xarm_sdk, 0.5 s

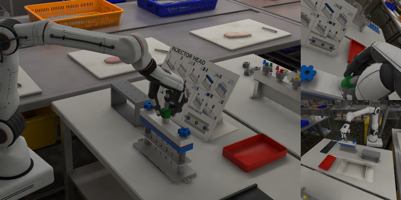R 478 -405 1065, 1 0 -100, 91 -42 1, 24, tips 21 44 176, 34 87 178, 8 91 177, -14 61 79, -31 59 72. Base. Camera -518 -1332 1811, 62 63 -46, 72 -69 4
arm.set_servo_cartesian([477.8, -405.0, 1065.5, 179.2, -0.2, 65.5])
arm.set_gripper_position(149)
arm.move_thumb(21.1, 43.6, 176.1)
arm.move_index(33.8, 87.0, 177.5)
arm.move_middle(8.0, 90.5, 177.5)
arm.move_ring(-14.4, 61.0, 79.5)
arm.move_little(-31.2, 59.1, 72.2)
base.move(0.0, 0.0, 0.0)

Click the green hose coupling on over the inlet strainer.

arm.set_servo_cartesian([476.0, -405.5, 1048.9, 179.7, 0.0, 65.5])
arm.set_gripper_position(55)
arm.move_thumb(22.9, 69.9, 167.9)
arm.move_index(31.7, 75.0, 173.7)
arm.move_middle(7.7, 76.4, 171.8)
arm.move_ring(-14.9, 60.8, 79.8)
arm.move_little(-30.5, 59.1, 72.3)
